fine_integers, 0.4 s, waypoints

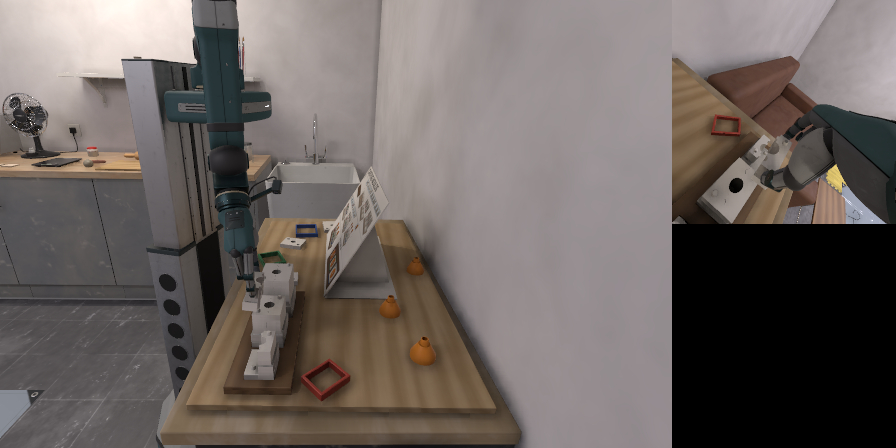R 346 -421 187, 14 6 -99, 34 -94 0, 35, tips 16 12 125, 15 79 125, 6 45 63. Base. Camera 626 -952 528, -21 91 -36, 97 24 2
34586,-42128,18726,-30545,-5359,-2359,3501,1605,1206,12453,1540,7934,12529,628,4480,6310,0,0,0

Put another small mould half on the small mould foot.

34690,-47185,15853,-30756,-4886,-2292,1979,1774,3419,12146,1740,5764,12120,627,4411,6385,0,-1,1
